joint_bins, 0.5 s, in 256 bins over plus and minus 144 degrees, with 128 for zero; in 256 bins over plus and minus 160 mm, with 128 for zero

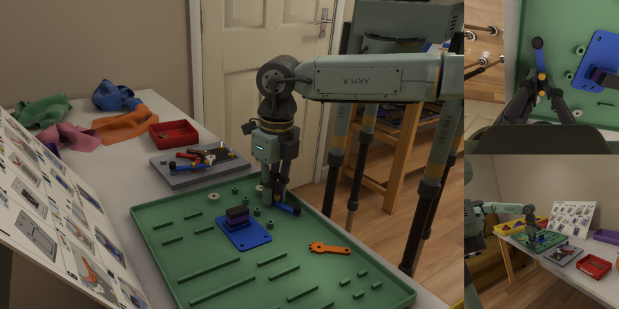R joints -55 105 86 129 75 83 25, 587 -72 29, 0 0 -100, 99 -15 0, 14. Torso joints 590. Camera 1118 265 436, -68 -57 -45, -64 76 1

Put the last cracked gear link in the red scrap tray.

128 128 128 128 128 128 128 55 128
